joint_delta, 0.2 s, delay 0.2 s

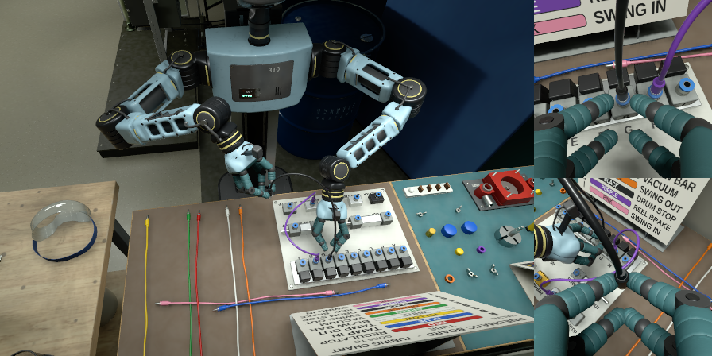R joints 84 44 -62 114 76 -75 118, 521 -55 1131, 52 46 -72, 66 -75 0, 5, tips 18 -11 130, 19 10 130, -19 6 130, -19 -4 130. L joints 95 41 -108 104 -132 54 -22, 608 125 945, 67 -11 -73, -21 -98 -5, 13, tips 19 14 130, 19 -16 131, -19 -12 130, -19 14 131. Torso joints 685. Base. Camera 934 -130 1786, -56 11 -82, 16 99 3

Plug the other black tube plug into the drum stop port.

R568354439589423352804495t500520490i501465474m500468476r500533475 L590606541686575610498505t499503501i500499500m500496501r500502500 B500500500
